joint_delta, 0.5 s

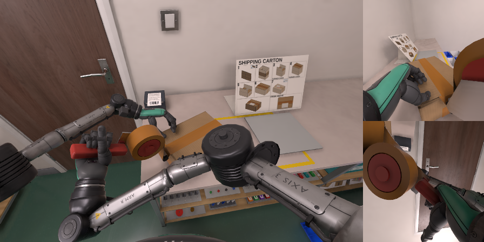R joints 65 -20 -115 85 -34 -112 -42, 355 186 1138, 68 -29 68, 70 54 -46, 40, tips -12 -14 116, 21 41 65, 6 40 65, -10 35 62, -20 33 61. L joints 52 35 -63 68 -57 61 132, 481 53 955, -37 -47 -80, -48 83 -27, 27, tips 15 -26 124, 21 -68 125, 4 -68 126, -12 -69 122, -28 -71 109. Torso joints 371. Base. Head 0 45. Camera 89 0 1430, 69 0 -72, 0 -100 0

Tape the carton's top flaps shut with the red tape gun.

R492506506501489510486502t500501501i501503496m500502496r499502494l501502497 L495494501489500500486507t489507500i500500500m500500500r499499501l500500500 B500500500
